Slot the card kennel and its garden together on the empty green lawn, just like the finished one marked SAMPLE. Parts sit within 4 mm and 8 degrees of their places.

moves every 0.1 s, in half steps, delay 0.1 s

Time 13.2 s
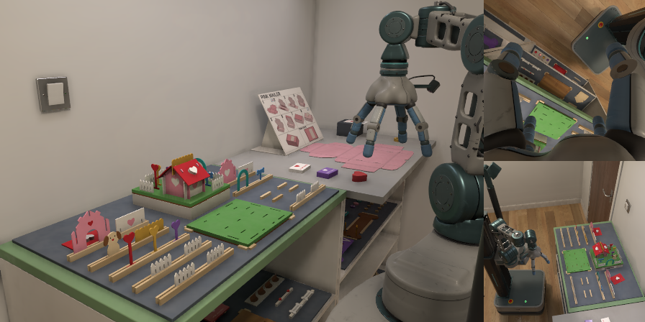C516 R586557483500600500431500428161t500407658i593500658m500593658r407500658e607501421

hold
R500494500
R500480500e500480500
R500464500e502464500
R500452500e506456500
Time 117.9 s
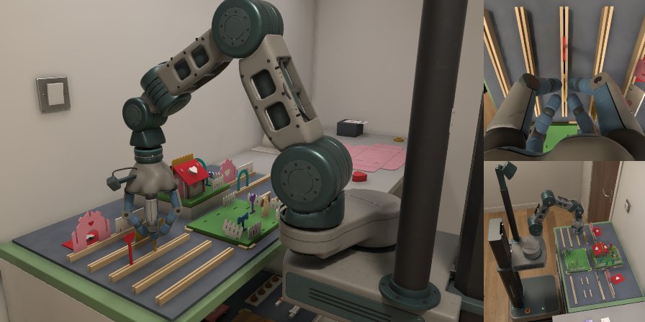C516 R450599457500600500482500598017t500482658i520500657m500518658r480500657e503494428

Rt500505500i495500500m500494500r504500500
Rt500505500i495500500m500494500r504500500
Rt500501499i495500500m500499499r504500500
Rt500500499i495500500m500500499r504500500
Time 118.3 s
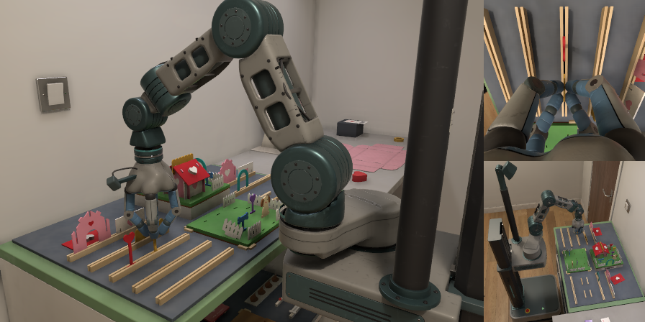C516 R450599457500600500482500598008t500487658i515500658m500513659r485500657e503494428

R500498500t500504499i498500499m500494498r502500499
R500488500t500509497i491500495m500486494r509500495
R500474500t500514493i483500490m500479489r516500490
R505462505t500515491i480500487m500477486r520500488
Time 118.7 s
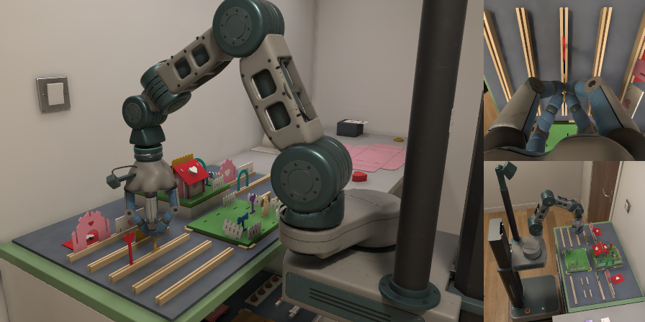C516 R450596457500600500482500598004t500488658i512500657m500511658r487500657e504493427

R514456515r519500489
R530456536r518500489
R553462561i482500489
R570468579
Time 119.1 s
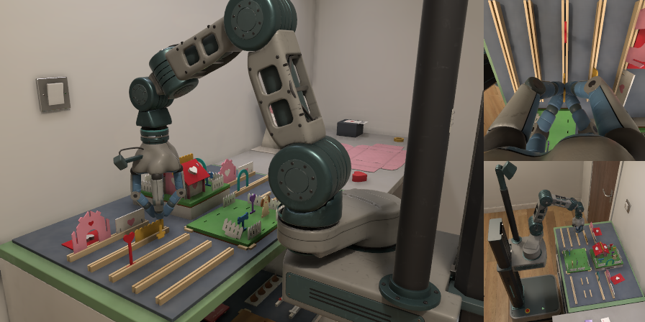C516 R457587464500600500482500598003t500489657i512500656m500511658r488500656e510490427

R577476590
R579484591
R579490591
R580494593
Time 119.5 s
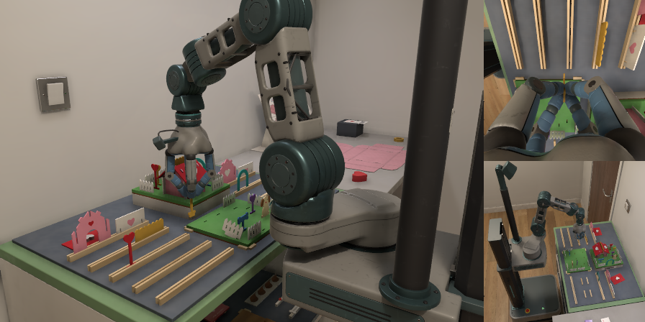C516 R473583483499600500482500598003t500489657i512500656m500511658r488500656e515488432

R582500593
R582504593
R579508591
R577512590
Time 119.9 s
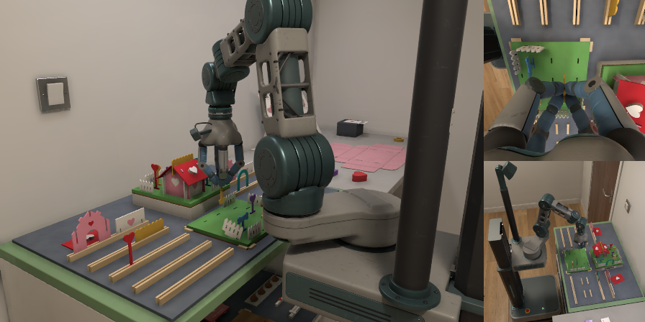C516 R489584500500600500482500598003t500489657i512500656m500511658r488500656e516488440

R573518582e502514557
R562524571
R543528549502498500500
R527530532
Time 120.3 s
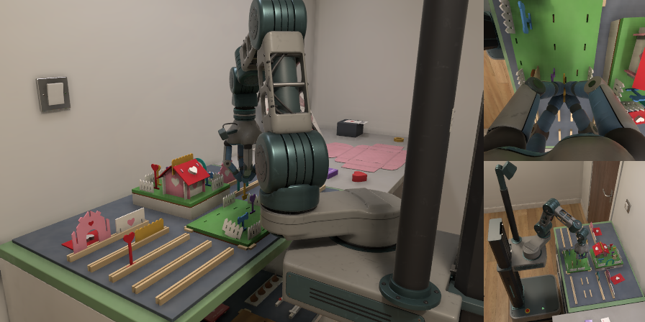C516 R503588517500600499482501598003t500489657i512500656m500511658r488500656e517490453

R512528515
R505522503
hold
hold
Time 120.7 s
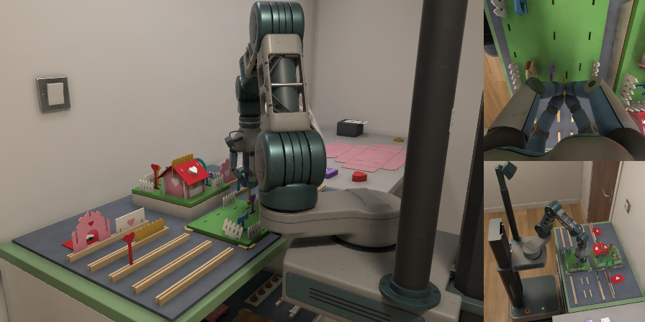C516 R505593520500600500481500598003t500489657i512500656m500511658r488500656e517492458

hold
R498502500
R495504503
R493506506502500501500
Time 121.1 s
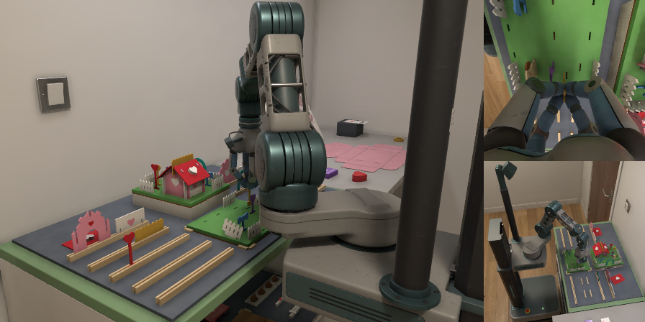C516 R505594520500600500481500598003t500489657i512500656m500511658r488500656e517492458

R495508505
R499510502500500502500
R500510500
R500510500
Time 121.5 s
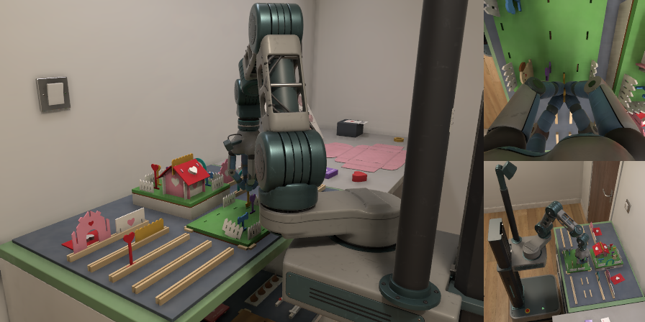C516 R504596521499600501481499598003t500489657i512500656m500511658r488500656e516493460

R500510500
R500510500
R500510500
R500510500
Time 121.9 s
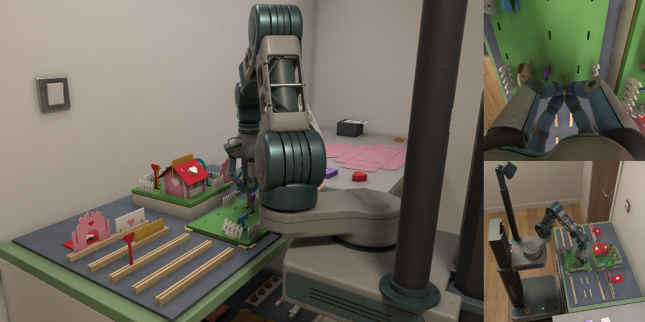C516 R504598521499600501481499598003t500489657i512500656m500511658r488500656e516493461

hold
hold
R500500500
hold
hold
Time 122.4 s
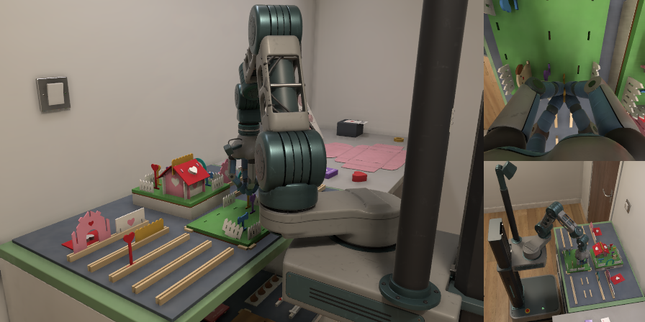C516 R504598521499600501481499598003t500489657i512500656m500511658r488500656e516493461

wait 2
Rt500506497i490500495m500489494r509500495
R500502500t500499500i501500500m500500499r501500500
R500504500t500498500i502500500m500502500r498500500
Rt500496500i504500500m500504500r496500500
Rt500489500i510500500m500512500r489500500
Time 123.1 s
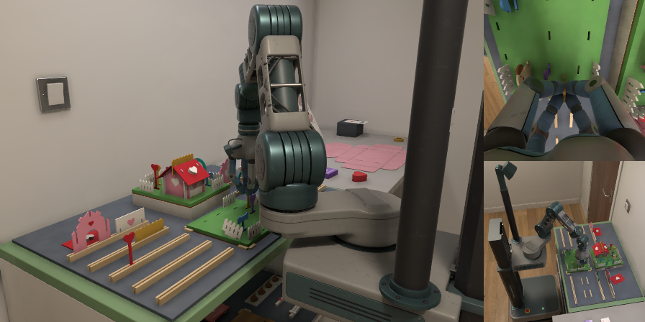C516 R504598521499600501481499598008t500487657i514500657m500513658r486500656e516493461

Rt500488500i512500500m500513499r487500500
Rt500493500i508500501m500509500r492500501
Ri503500500m500503500r498500501
Rt500501500m500499500
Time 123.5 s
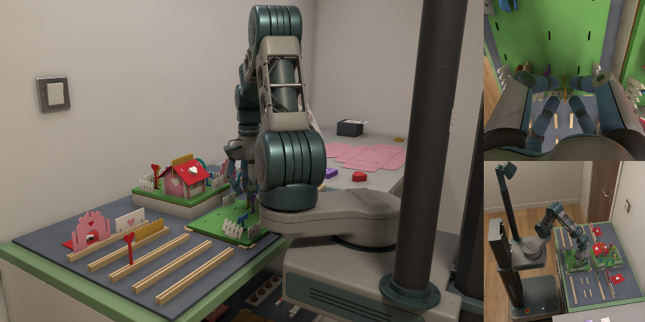C516 R504599521499600501481499598030t500476657i524500657m500525657r475500657e516493461

Ri499500500m500499500
Rr501500500
R500498502
R500488500
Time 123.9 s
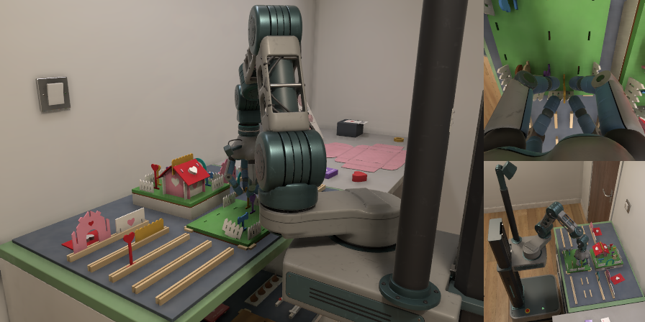C516 R504598521499600501481499598029t500476657i524500657m500524657r476500657e516493461

R500472500
R495454497
R483438490
R459432476
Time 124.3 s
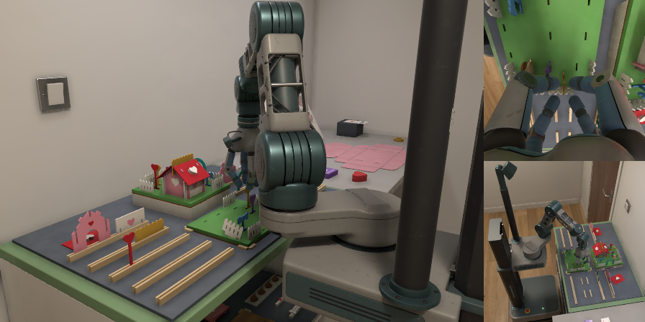C516 R503589520499600501481498598029t500477657i524500657m500524657r476500657e517491456

R429434456
R407446443498500499500
R397460438
R393470437
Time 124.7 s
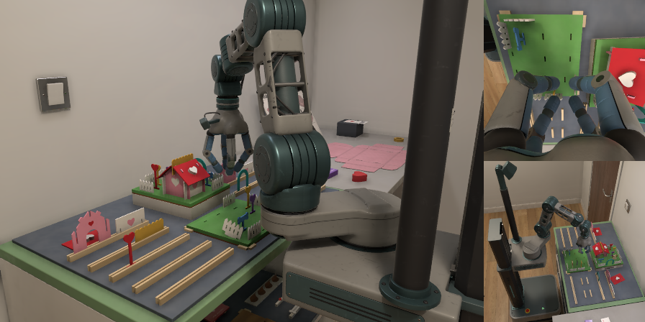C516 R485577509500600501481499598029t500477657i524500657m500524657r476500657e514489446

R390478435
R390486433
R390492435498500499500
R390496435
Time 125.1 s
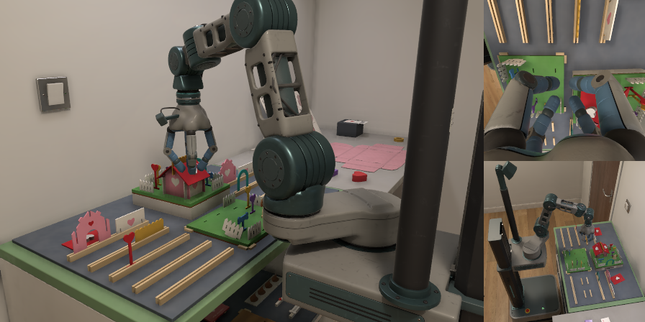C516 R464574497500600500481500598029t500477657i524500657m500524657r476500657e510490443

R390502433
R390506433e449524488
R390510433e444530490
R390516435
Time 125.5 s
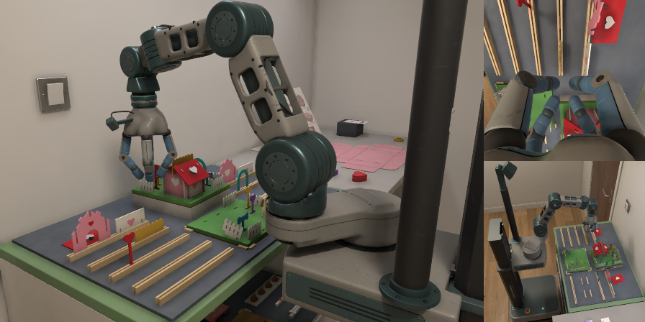C516 R438575480501600500481500598029t500477657i524500657m500524657r476500657e496496441

R391524437
R398536441
R410550447
R435560463
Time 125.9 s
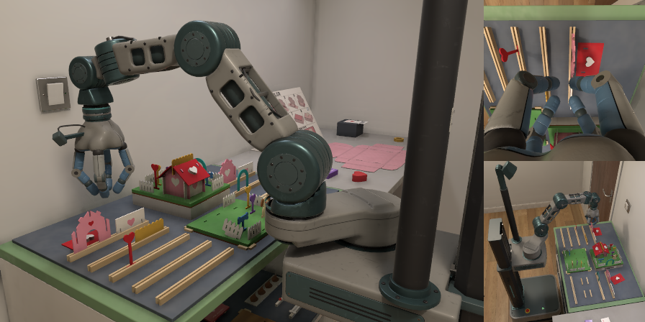C516 R416582467502600500481501598029t500477657i524500657m500524657r476500657e481504440

R467562484
R489552499
R500540502
R501526504
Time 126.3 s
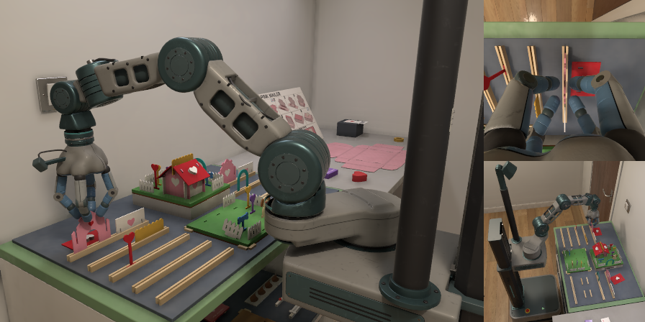C516 R412593465501600500481501598029t500477657i524500657m500524657r476500657e477509441

hold
hold
hold
R500500500
Rt500504500i496500500m500495500r505500500
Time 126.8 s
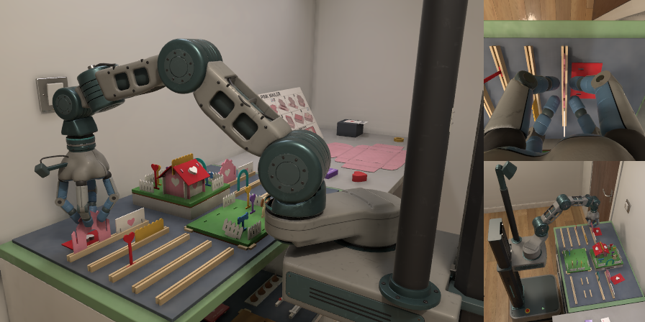C516 R412594465500600500481500598029t500477657i524500657m500524657r476500657e477509441

hold
Rt500504500i496500500m500495500r505500500
Rt500504500i495500500m500495500r505500500
Rt500504500m500495500r505500500
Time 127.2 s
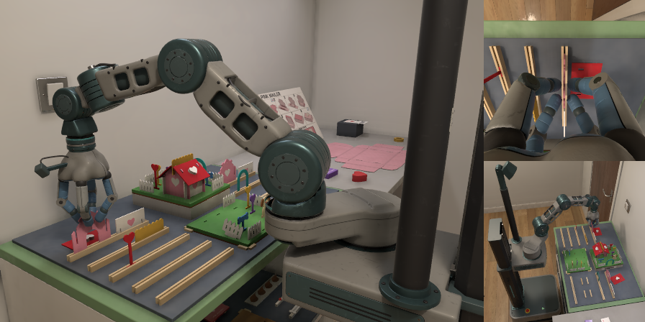C516 R412595465500600500481500598019t500481657i520500657m500519658r481500657e477509441

Rt500504500i495500500m500495500r505500500
Rt500504500i495500500m500495500r505500500
Rt500504500i495500500m500495500r505500500
Rt500505500i498500500m500500499r500500499
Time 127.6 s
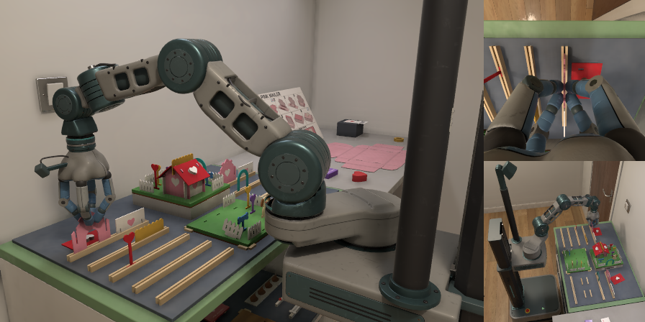C516 R412594465500600500481500598009t500486658i514500658m500514658r486500658e477509441

Rt500504497i493500496m500492495r508500495
Rt500508494i485500491m500483490r516500490
Rt500512492i479500487m500478487r522500487
R500498500i481500488r520500488
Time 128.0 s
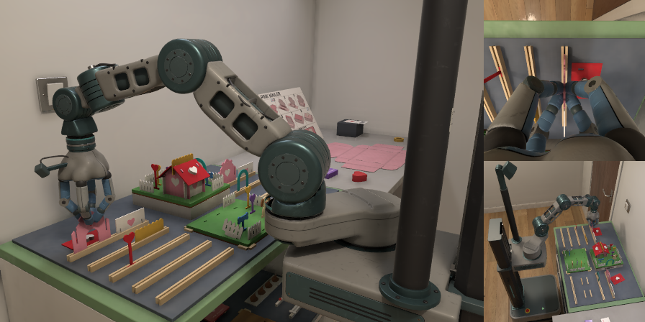C516 R412595465500600500481500598005t500488656i512500656m500512657r488500656e477509441

R500496500t500511494
R500486500r519500489
R500474500i482500489m500481489
R502456501
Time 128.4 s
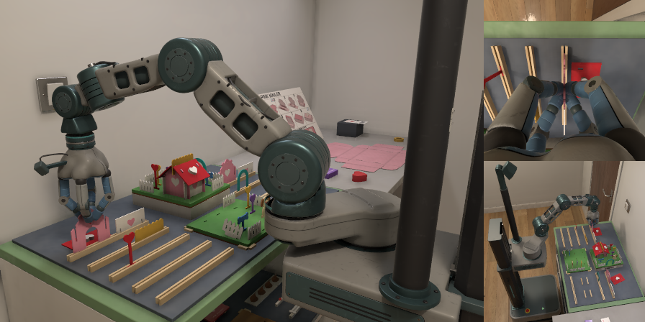C516 R412592465500600500481500598005t500488656i512500656m500512657r489500656e477508441

R507442502
R525428508
R550414518e547464490
R575414528
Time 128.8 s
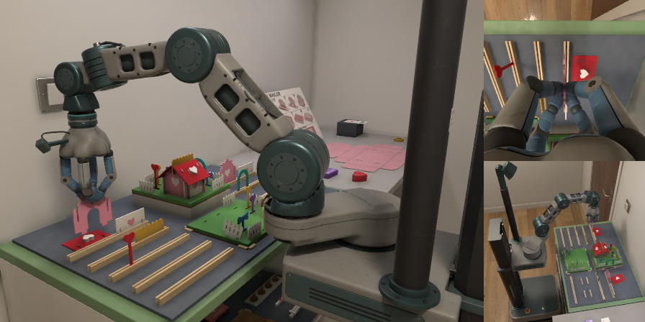C516 R417577467500600500481500598004t500488656i512500656m500512657r489500656e484502440

R596428535
R609446540
R619462544
R623476543
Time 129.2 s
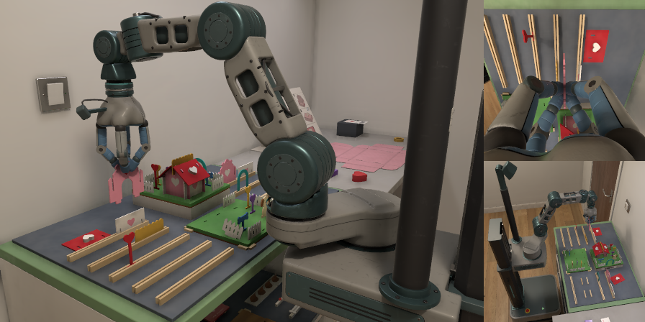C516 R439564475499600500481500598004t500488656i512500656m500512657r489500656e500492437

R623488545
R623500545
R623512545
R621526545
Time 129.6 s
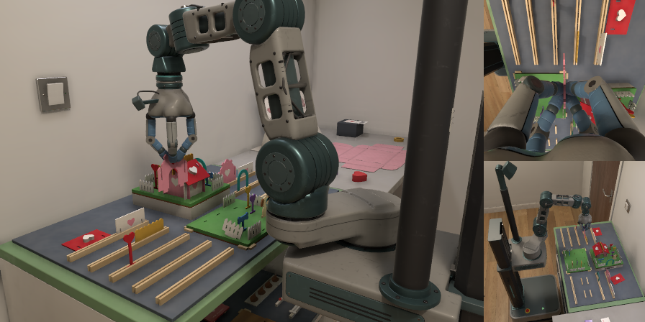C516 R462563483499600500481500598004t500488656i512500656m500512657r489500656e512488434

R617540544
R607556539
R591572532
R566576524
